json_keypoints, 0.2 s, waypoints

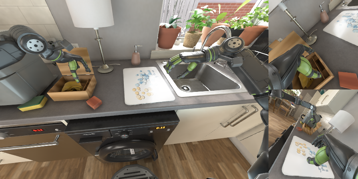R 468 -249 144, 10 45 -88, 19 86 47, 51, tips 15 14 124, 21 80 125, 4 80 125, -13 80 121, -28 83 109. L 542 219 125, 0 -10 -99, -97 23 -3, 83, tips 15 2 124, 24 -96 127, 6 -97 125, -10 -40 66, -21 -39 60. Base. Head -6 42. Camera 105 -9 386, 74 -8 -67, -11 -99 0
{"right": {"points": [455.7, -303.8, 250.4, 461.0, -279.8, 127.8, 474.3, -218.6, 160.7], "thumb": [14.7, 14.0, 124.4], "index": [21.0, 79.5, 125.4], "middle": [3.8, 80.0, 125.4], "ring": [-12.8, 80.1, 121.3], "little": [-28.0, 82.5, 109.4]}, "left": {"points": [541.7, 231.4, 243.9, 491.6, 231.4, 123.2, 592.2, 207.1, 125.8], "thumb": [15.0, 2.3, 124.4], "index": [23.6, -95.5, 127.3], "middle": [6.0, -96.9, 125.0], "ring": [-9.7, -40.0, 65.8], "little": [-21.5, -39.2, 59.8]}, "base": [0.0, 0.0, 0.000], "head": [-0.107, 0.731]}

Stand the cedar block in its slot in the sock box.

{"right": {"points": [455.7, -303.8, 250.4, 461.0, -279.9, 127.7, 474.3, -218.5, 160.7], "thumb": [14.8, 13.8, 124.4], "index": [21.0, 79.7, 125.4], "middle": [3.9, 79.5, 125.3], "ring": [-12.7, 80.3, 121.3], "little": [-27.8, 81.8, 109.3]}, "left": {"points": [531.6, 222.1, 245.7, 486.0, 233.2, 124.0, 581.5, 196.2, 127.9], "thumb": [15.0, -1.4, 124.8], "index": [23.8, -101.1, 125.3], "middle": [6.1, -95.5, 125.0], "little": [-21.2, -39.3, 59.3]}, "base": [0.0, 0.0, -0.001]}
